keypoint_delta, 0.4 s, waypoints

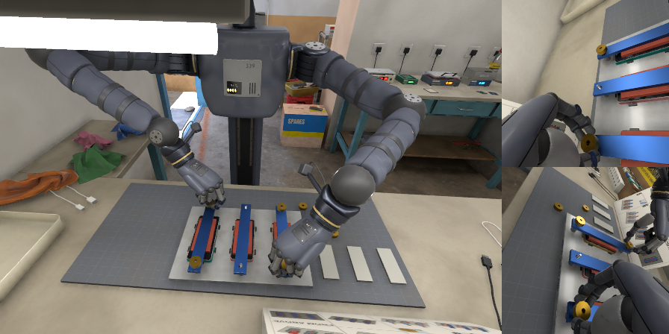R -102 467 465, 0 100 -1, 90 0 -43, 17, tips 14 28 124, 24 59 125, 6 62 125, -10 43 56, -22 42 50. L 87 467 280, 0 100 0, 88 0 48, 18, tips 15 -29 124, 23 -61 125, 6 -62 125, -10 -43 56, -22 -42 51. Base. Camera 533, 1 60 80, 100 -2 0

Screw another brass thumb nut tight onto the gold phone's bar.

R503501496494500502507500497t500496500i500504500m500504500r500500500l500500500 L497500497504500503493499496t500504500i499496500m500496500r500500500l500500500 B500500500
